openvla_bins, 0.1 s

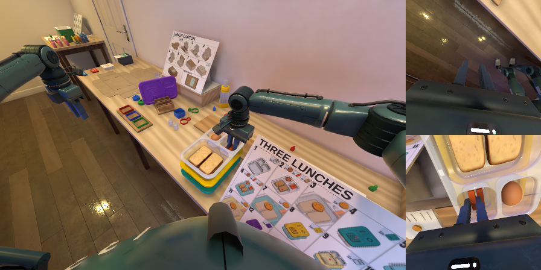R 114 44 588, 0 71 70, -75 -47 48, 13. L -473 -79 588, -1 71 70, 92 28 -28, 25. Base. Head 6 45. Camera 576, 0 -71 -70

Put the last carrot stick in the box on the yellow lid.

128 128 128 128 128 128 65 128 128 128 128 128 128 59 128 128 128 128 128
